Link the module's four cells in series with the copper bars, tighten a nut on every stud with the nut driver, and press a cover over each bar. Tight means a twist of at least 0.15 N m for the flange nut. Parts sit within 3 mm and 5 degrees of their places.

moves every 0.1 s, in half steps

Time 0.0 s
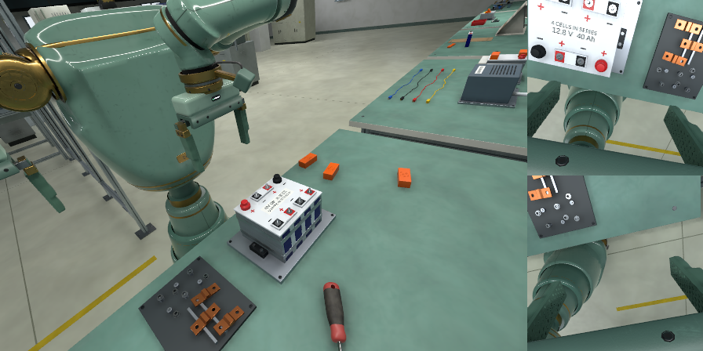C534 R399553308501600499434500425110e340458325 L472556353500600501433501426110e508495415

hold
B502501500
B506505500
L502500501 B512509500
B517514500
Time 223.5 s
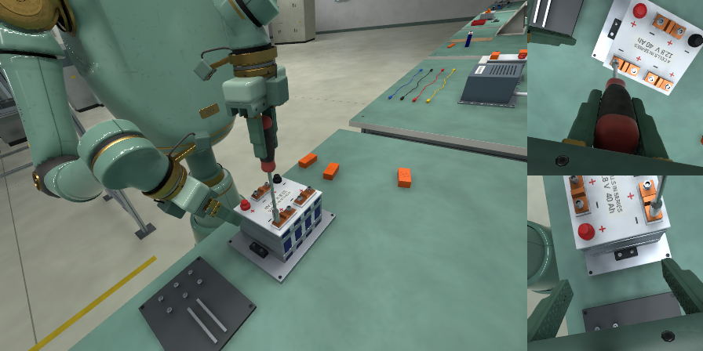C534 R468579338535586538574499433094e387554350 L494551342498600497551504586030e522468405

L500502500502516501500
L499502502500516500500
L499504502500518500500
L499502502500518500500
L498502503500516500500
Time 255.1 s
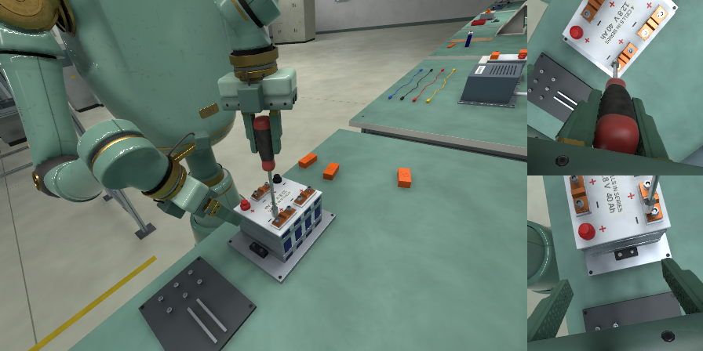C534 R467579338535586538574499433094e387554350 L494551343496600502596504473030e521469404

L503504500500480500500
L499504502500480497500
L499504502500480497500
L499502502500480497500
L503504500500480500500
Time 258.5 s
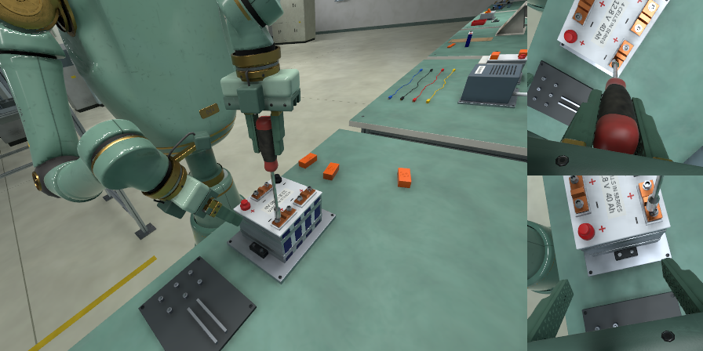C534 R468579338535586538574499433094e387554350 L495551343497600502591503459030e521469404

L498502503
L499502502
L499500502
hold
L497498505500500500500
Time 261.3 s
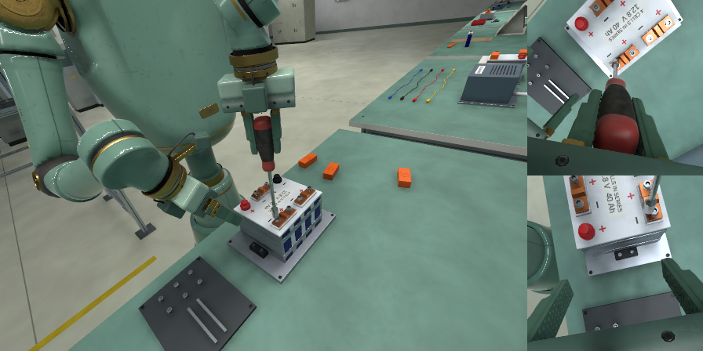C534 R467579338535586538574499433094e387554350 L494551343496600501600504492030e521470404

L500502500
L499500502
hold
L500498500
L501498498
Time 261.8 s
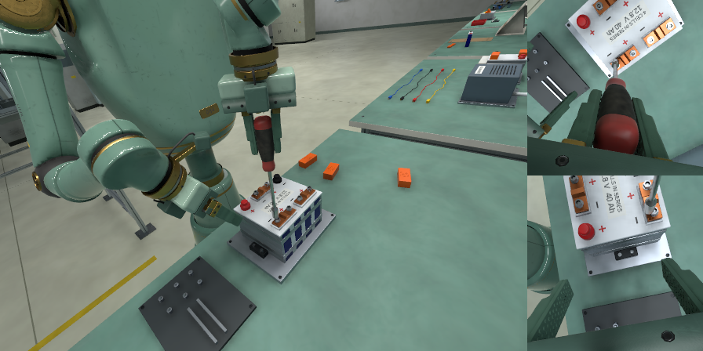C534 R468579338535586538574499433094e387554350 L494551343497600501600503495030e521469404

L502498497
L502498497
L500498497
hold
hold
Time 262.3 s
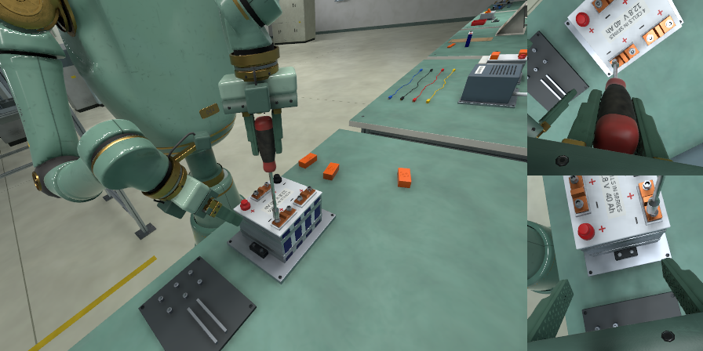C534 R468579338535586538574499433094e387554350 L494551342497600501600503496030e521470404

hold
L499500502
L499502502
L499504502
L499504502
L499504502500504500500
L499504502500510500500
L499504502500516500500
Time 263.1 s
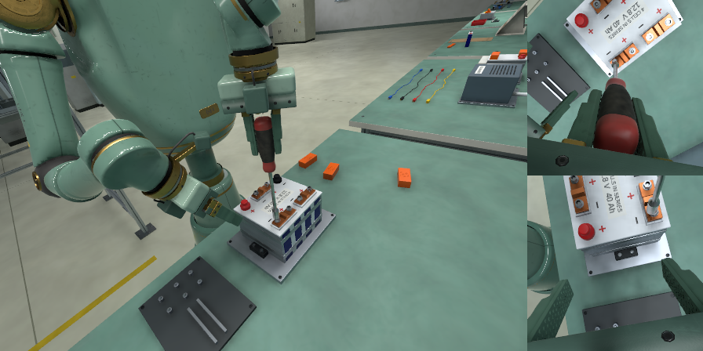C534 R468579338535586538574499433094e387554350 L494551342497600501600503491030e521470404

L499504502500520500500
L500504500502520501500
L500504500502520501500
L499504504500520500500
L501504506499520502500
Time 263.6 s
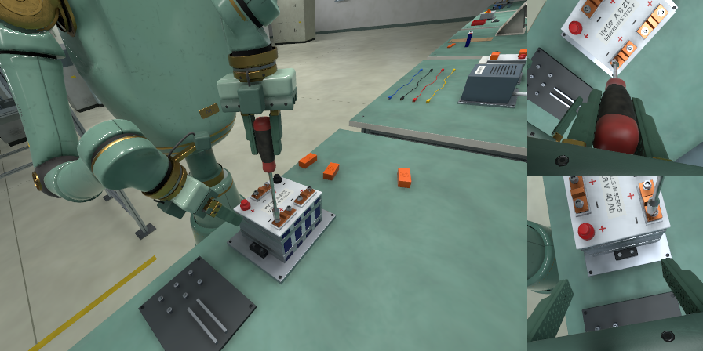C534 R468579338535586538574499433094e387554350 L494551342498600501596503474030e521469404

L503504502500520503500
L502504501502520501500
L498504499503520500500
L496504502501520498500
L499502504500516500500
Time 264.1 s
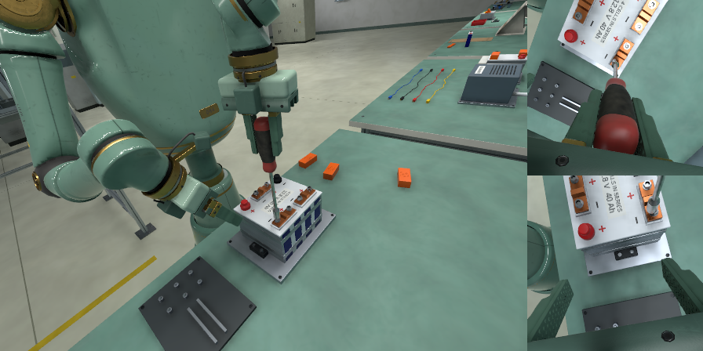C534 R468579338535586538574499433094e387554350 L494551342498600502590502457030e520470403

hold
hold
L499500502
L498498503
hold
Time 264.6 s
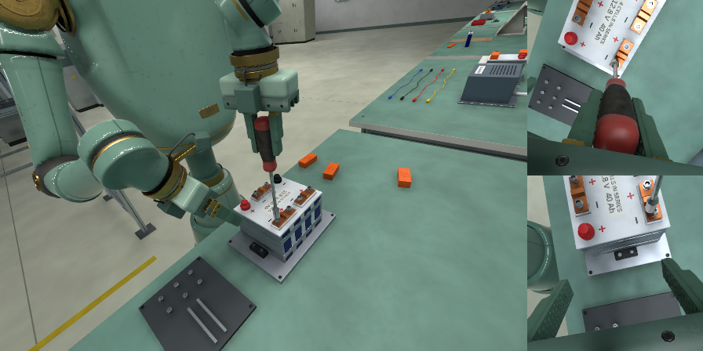C534 R468579338535586538574499433094e387554350 L494551343497600502590503456030e521469404

L499498504
L497498505
hold
L499498502
hold
hold
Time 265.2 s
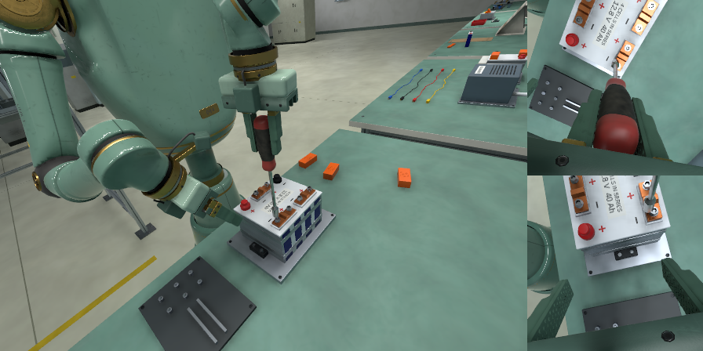C534 R468579338535586538574499433094e387554350 L494551343497600502590504456030e521469404

hold
L500502500
L498504499
L498504499
L498506499500496500500
L498504499500488500500
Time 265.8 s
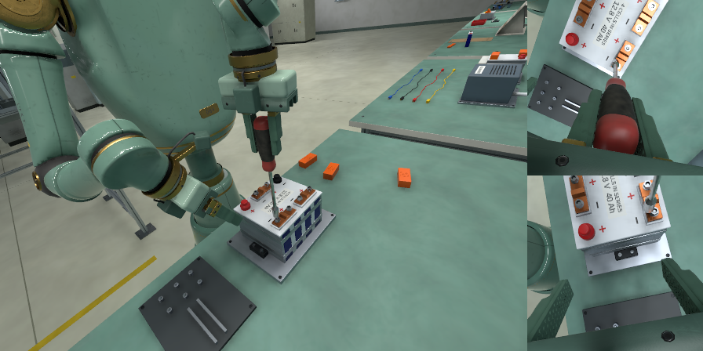C534 R468579338535586538574499433094e387554350 L493551343497600502591503458030e521469404

L500504500500484500500
L502504501499482502500
L502504501499480502500
L499504502498480499500
L499504502498480499500
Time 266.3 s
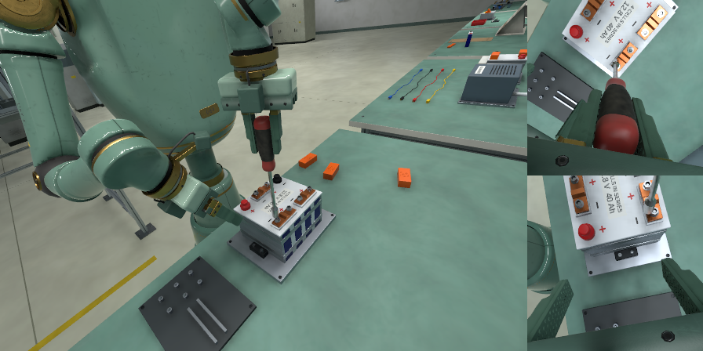C534 R468579338535586538574499433094e387554350 L493551343497600501596503473030e521470404

L501504498500480500500
L501502498500480500500
L501504498500480500500
L500504503498482499500
L500504503498482499500
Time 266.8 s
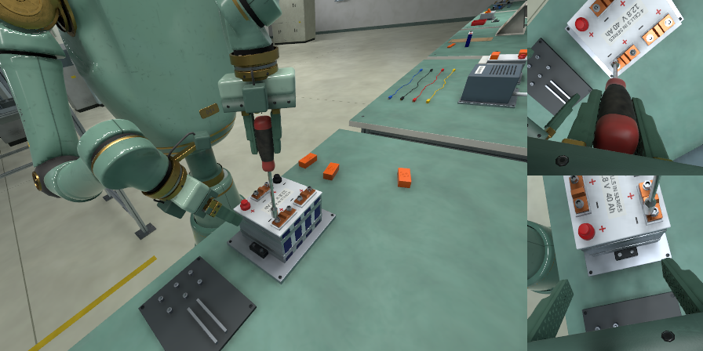C534 R468579338535586538574499433094e387554350 L493551343496600501599504490030e522470404

L500502503498484499500
hold
L500500497501498498500
hold
L500498500
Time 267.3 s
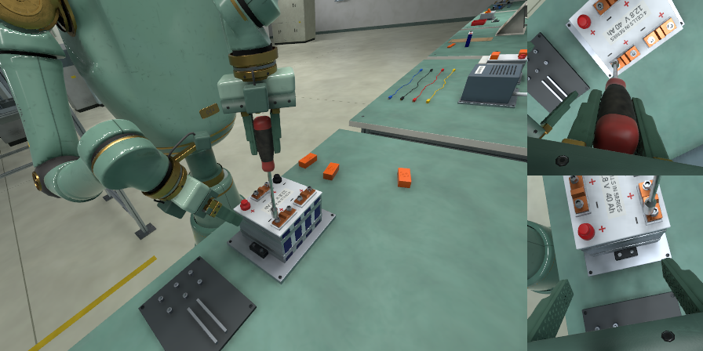C534 R468579338535586538574499433094e387554350 L493551343497600501600503496030e521470404

L500498503
hold
L500498503
L500498503
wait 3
L499500502
L497502500
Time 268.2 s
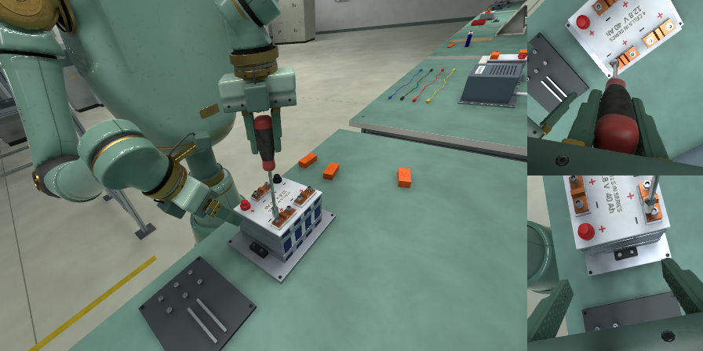C534 R468579338535586538574499433094e387554350 L494551344497600501600503496030e522469405

L497504500
L497504500
L499504502499504502500
L499504502499512502500
L501504498500518503500
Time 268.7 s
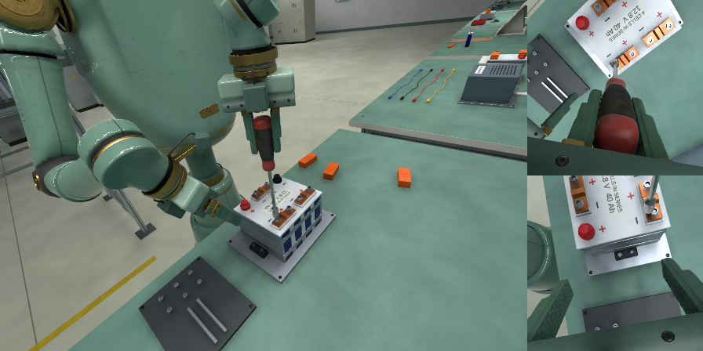C534 R468579338535586538574499433094e387554350 L493551344497600501600503492030e522469405

L500504497502520501500
L497504500500520500500
L497504500500520500500
L500504503499520502500
L499504504499518502500
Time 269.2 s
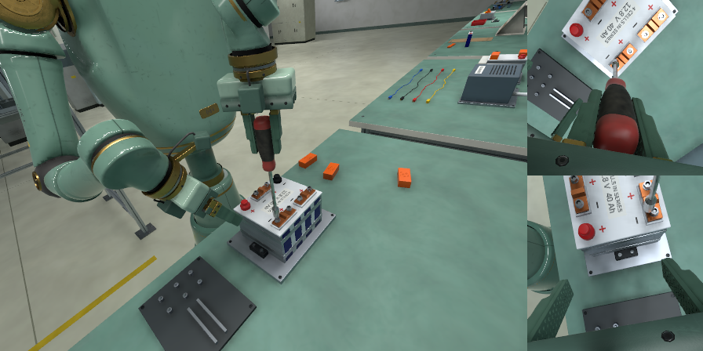C534 R468579338535586538574499433094e387554350 L494551343498600502597503475030e521469404

L499504504499518502500
L497504500502520501500
L497504500502520501500
L497504500502520501500
L500502503500516503500
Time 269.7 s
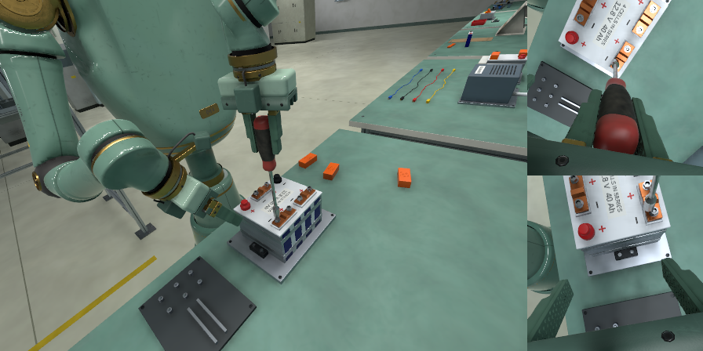C534 R468579338535586538574499433094e387554350 L494551344498600502591502459030e521469404

hold
hold
L499500502
hold
L496498502
hold
